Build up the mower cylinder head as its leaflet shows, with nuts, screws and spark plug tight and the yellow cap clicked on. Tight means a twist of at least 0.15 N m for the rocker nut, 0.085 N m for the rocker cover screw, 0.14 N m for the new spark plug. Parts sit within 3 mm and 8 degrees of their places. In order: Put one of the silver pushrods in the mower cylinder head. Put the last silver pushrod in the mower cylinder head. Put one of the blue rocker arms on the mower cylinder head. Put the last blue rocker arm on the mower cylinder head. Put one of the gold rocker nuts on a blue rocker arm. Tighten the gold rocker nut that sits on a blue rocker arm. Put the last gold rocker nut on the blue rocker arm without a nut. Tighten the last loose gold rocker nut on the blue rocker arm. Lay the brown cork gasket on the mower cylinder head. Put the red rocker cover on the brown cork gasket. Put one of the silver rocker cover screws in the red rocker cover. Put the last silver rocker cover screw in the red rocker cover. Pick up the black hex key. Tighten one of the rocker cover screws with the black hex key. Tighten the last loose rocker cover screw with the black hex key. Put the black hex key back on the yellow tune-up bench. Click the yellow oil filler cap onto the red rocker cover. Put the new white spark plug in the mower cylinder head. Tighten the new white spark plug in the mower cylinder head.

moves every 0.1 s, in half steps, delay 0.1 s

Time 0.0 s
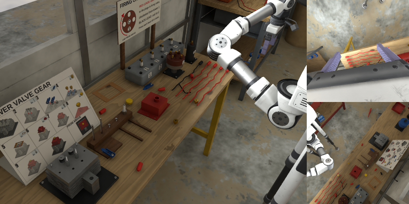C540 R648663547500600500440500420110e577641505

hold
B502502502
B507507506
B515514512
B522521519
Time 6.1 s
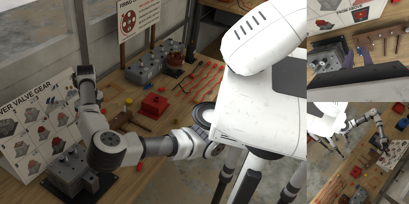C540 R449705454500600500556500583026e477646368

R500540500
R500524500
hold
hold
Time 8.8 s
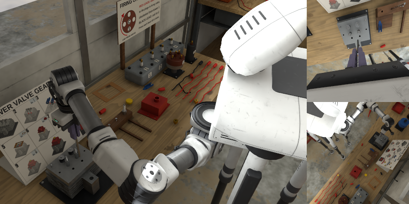C540 R442678403500600500556500583005e502642339

R489530489
R498518498
R500506500
hold
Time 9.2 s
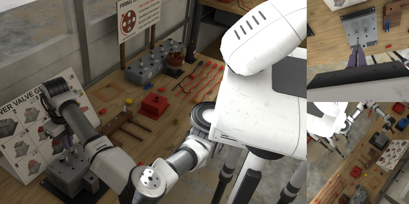C540 R440682401500600499556500583005e502644338

hold
R498508502
R496514504
R496518504
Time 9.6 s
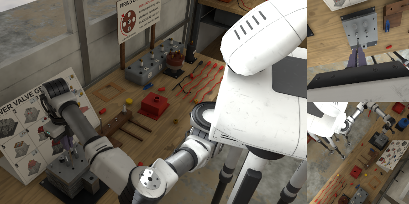C540 R440684402500600500556500583005e501645338

R498520504
R500518502
R500512500
R500506500
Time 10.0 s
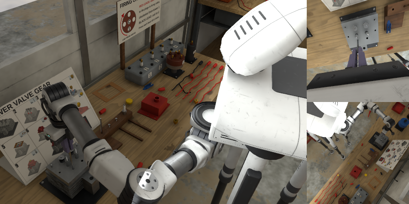C540 R440687402500600499556500583005e501646338

hold
hold
R500514500
R502532502
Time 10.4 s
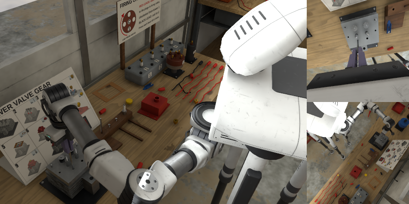C540 R440690402500600500556500583005e501647338

R502558500
R502574500
R500574500
R500564500
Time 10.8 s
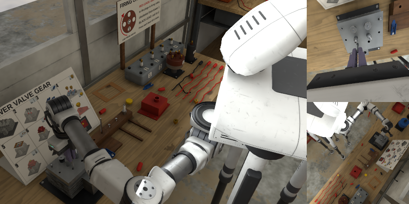C540 R440703402500600499556501583005e500653336

R500544500
R498526502
R500512502
R500504500
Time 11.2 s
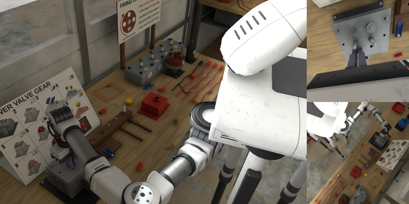C540 R440710402500600499556501583005e500657336

hold
hold
R500500500500500500517
hold
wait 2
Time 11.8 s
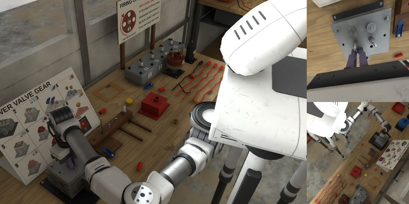C540 R440710402500600499556501583022e500657336

hold
hold
hold
hold
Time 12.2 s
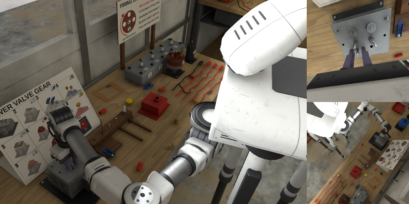C540 R440710402500600499556501583022e500657336

R500488500
R500472502
R501452508
R505440522
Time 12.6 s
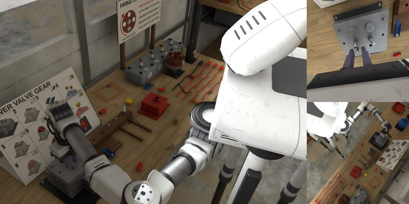C540 R440704403500600499556500583022e500654336

R513444555
R522458590500500500504
R527476610
R529488618
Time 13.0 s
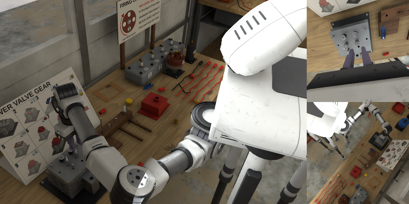C540 R444694420500600499556501583022e493647345

R533494618
R535498618e447490573
R535506616
R531514612
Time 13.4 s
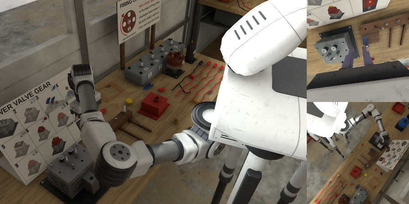C540 R451694446500600499556501583026e481644361

R526524598
R519532579
R513534547
R507528520
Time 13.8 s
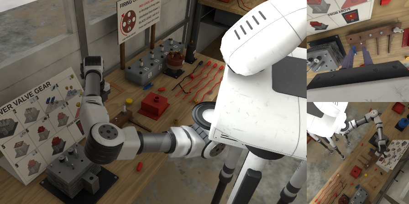C540 R456700463500600499556501583026e474644375

R504516504
R502506500
hold
hold
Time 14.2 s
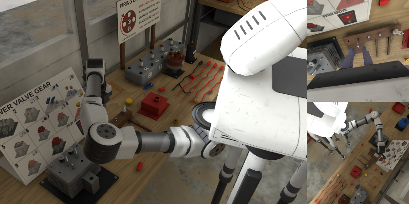C540 R456703464500600499556501583026e474645375

R500518502
R500536504
R500544504
R498540502
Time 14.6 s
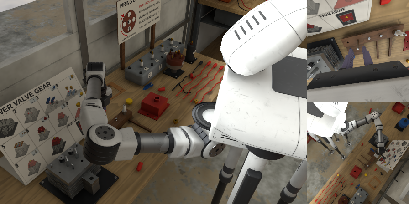C540 R456709464500600499556500583026e473648375

R498524500
R500508500
hold
R500500500500500500474
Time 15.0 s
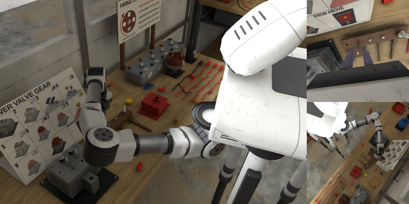C540 R456712464500600499556501583026e472650375

hold
hold
hold
hold
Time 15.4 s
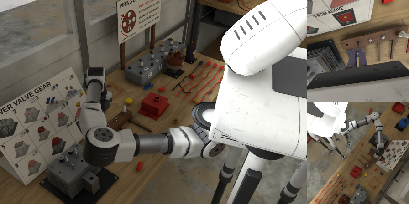C540 R456712464500600499556500583005e472650375

hold
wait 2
R500488502
R502472502
R500450500
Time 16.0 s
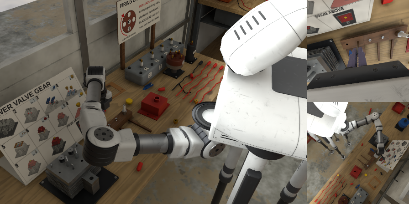C540 R456709464500600499556501583005e473648376

R497434492
R494426464
R490428431
R482434407e541488426
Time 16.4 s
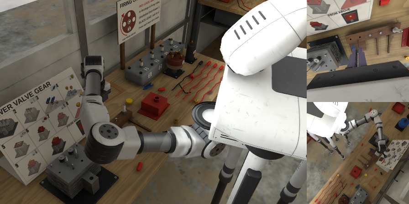C540 R455694457500600500556500583005e478642369

R477442392
R477450388
R479456386
R483462387
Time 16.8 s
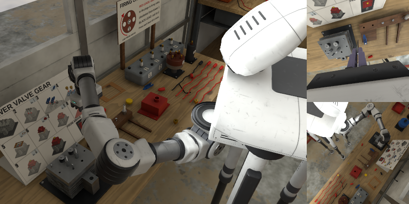C540 R450683433500600500557500582005e489641353

R483468391500498500500
R486486409
R490504433
R492520463
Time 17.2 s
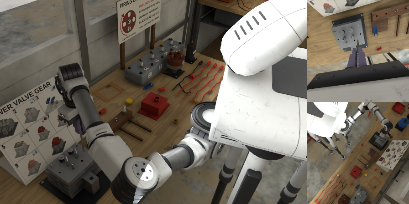C540 R447679413500600500556500583005e498643342

R495524486
R498518498
hold
hold
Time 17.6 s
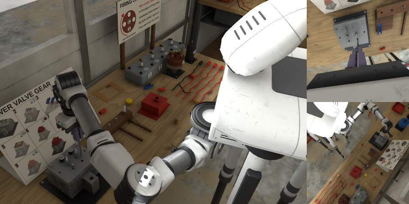C540 R447683411500600500556500583005e499645340

hold
R500510500
R498520498
R498524498
R500520500
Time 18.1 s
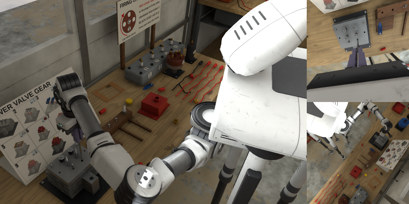C540 R446686411500600500556500583005e499646340

R500512500
R500504500
hold
hold
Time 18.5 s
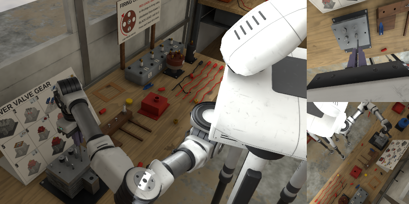C540 R446688411500600500556500583005e499647340

R500514500
R500532500
R500556500
R500574502
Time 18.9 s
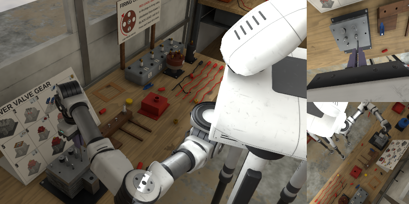C540 R446695411500600500556500583005e499650339

R500574502
R500562500
R500544498
R500526500500500500500
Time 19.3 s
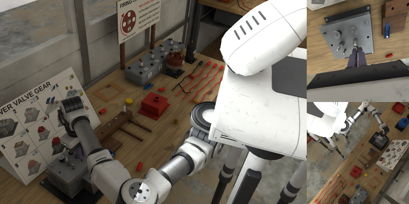C540 R446709411500600500556500583005e498656337

R502512500
R500504500
hold
hold
R500502500500500500517
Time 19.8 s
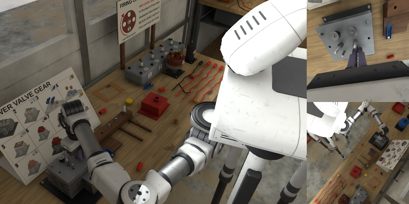C540 R446710411500600500556500583005e498657337

hold
hold
hold
hold
hold
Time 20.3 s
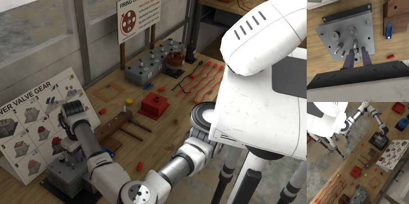C540 R446710411500600500556500583022e498657337

hold
hold
hold
R500486500
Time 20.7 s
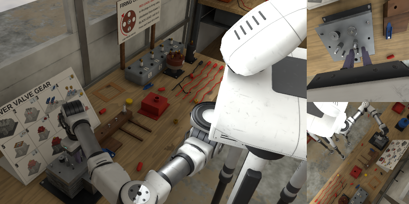C540 R446710411500600500556500583022e498657337

R500472502
R504454506
R509444515e493478512
R524458540
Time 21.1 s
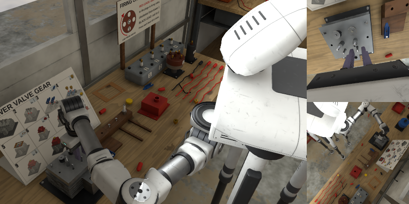C540 R447701413500600500556500583022e498653338

R538488565500500500522
R547526579
R549558583
R547584577
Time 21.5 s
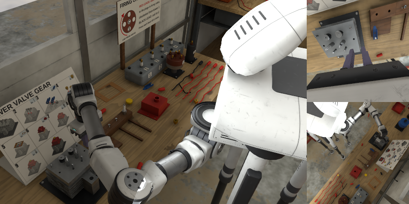C540 R455703426500600500556501583022e491652345

R540594567
R531594552
R522584539
R513562523
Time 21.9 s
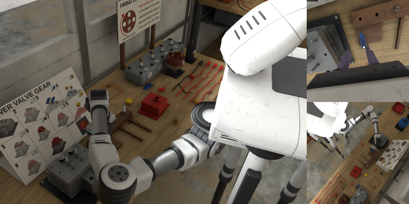C540 R463723440500600500556500583044e483660352

R505538510
R504518502
hold
R500500500
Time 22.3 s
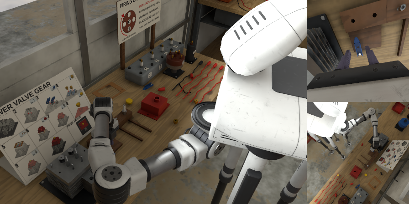C540 R465730442500600500556500583044e482662353

hold
R498502500
R500512500
R502526500
R502532500
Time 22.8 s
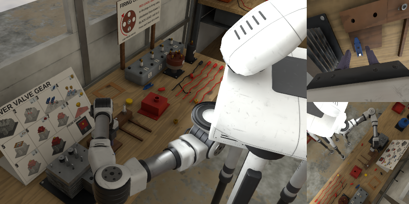C540 R464732442500600500556500583044e482664353

R502528500
R502516500
hold
hold
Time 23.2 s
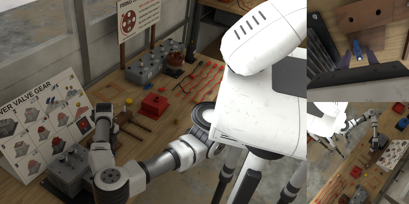C540 R465737442500600500556500583044e481666354

R500500500500500500460
R500500500500500500460
R500500500500500500460
R500500500500500500463
hold
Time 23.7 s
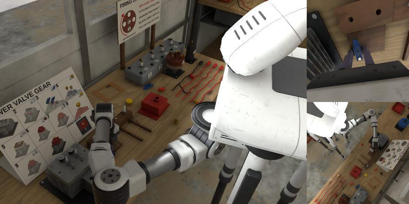C540 R465737442500600500556500583019e481666354

hold
hold
hold
R500488500
R498474498e502494500
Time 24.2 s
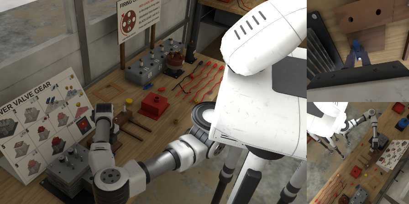C540 R465736442500600500556500583019e481665354

R495448492
R487424481
R476408468
R465402456
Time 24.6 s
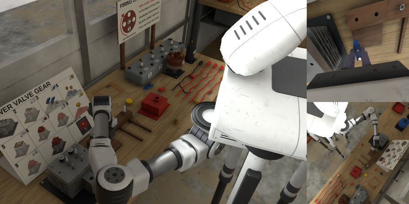C540 R461718437500600500556500583019e485658350

R457402447
R454406441
R448416433e529476478
R442426426
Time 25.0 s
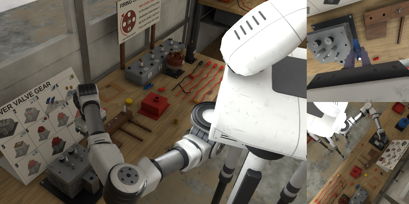C540 R452700425500600500556500583019e492651344

R437446424
R435468424
R442496434498500500500
R455516451
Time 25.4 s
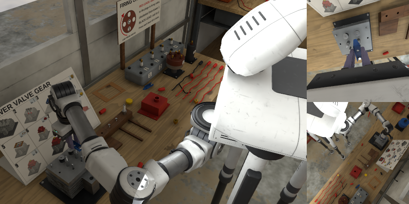C540 R439693409500600500556500583019e496650341

R474528472
R489528489
R498516500
R500506502
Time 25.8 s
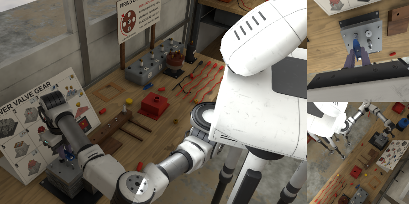C540 R435698406500600500556500583019e496652340

hold
R500500500
hold
R500502500
R500508500
R500512500
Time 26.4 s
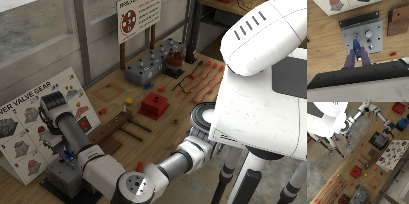C540 R435698406500600500556500583019e496653340

R500512500500502500500
R500510498
R500512498
R500512498
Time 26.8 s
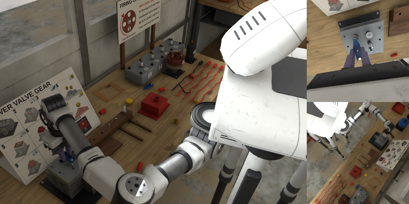C540 R435701406500600500557500582019e496654340

R500512500
R500512500
R500512500
R500510500
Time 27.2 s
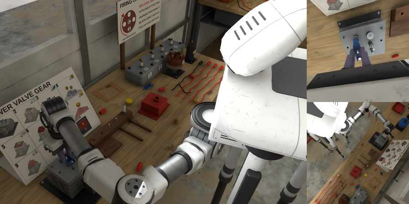C540 R435704406500600500557500582019e495655340

R500510500
R500510500
R500512500
R500500500
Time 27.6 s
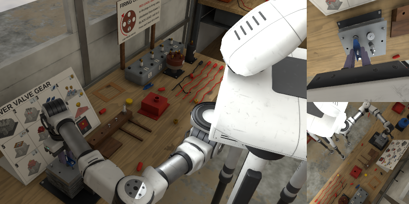C540 R435705406500600500557500582019e495656340

hold
hold
hold
hold
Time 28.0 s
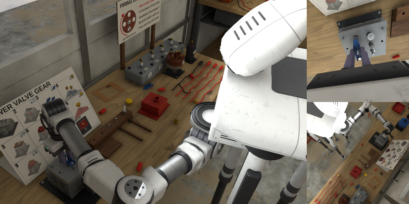C540 R435705406500600500557500582019e495656340

hold
R500500500500500500515
R500500502500500500511
hold
R500500500
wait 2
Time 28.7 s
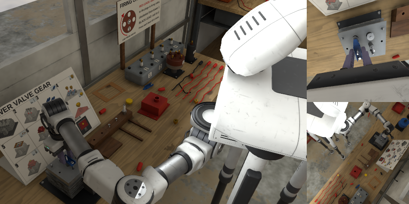C540 R435705406500600500557500582030e495656340

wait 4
R498502498
hold
hold
hold
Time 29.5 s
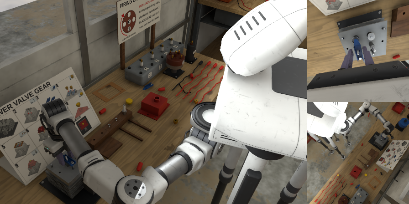C540 R434705405500600500557500582030e495656340

R500484500
R500468502
R503452508500498500500
R509444519500494500500
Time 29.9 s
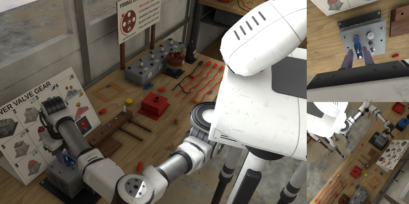C540 R435700406500600500556500583030e495653341

R525458552502488498500
R541480585502480498497
R552498605502474498507
R557510614504472498500
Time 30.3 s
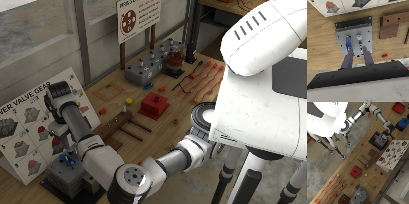C540 R441693419501600501546499589030e491647347

R557518616504472498500
R553520614504472498500
R553524614504472498500
R555526614504472498500
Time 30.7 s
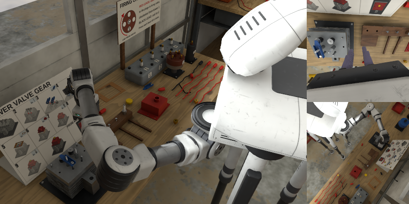C540 R453697444501600503527497596027e482644360

R555524616506472500500e459496578
R553522616506472500500
R553522616504472500500
R555520616504472500500
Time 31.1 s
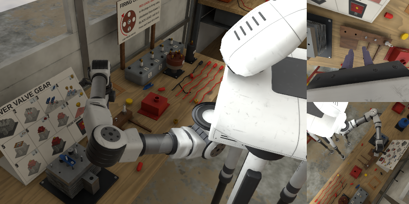C540 R465702469501600506506494600027e474642378

R559520616506472500500e472504602
R559522614506472500500e469530604
R555524614504472500500e477530611
R553522616504472500500e493510616
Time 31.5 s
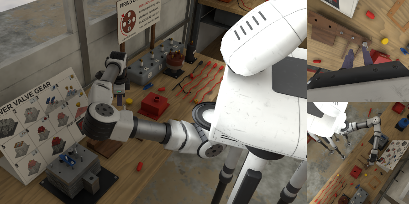C540 R477707494499600509485491598027e468645402

R557522614504472500500e505500617
R559522612504472502500e513502617
R555526610504472502500
R551530611506474502500
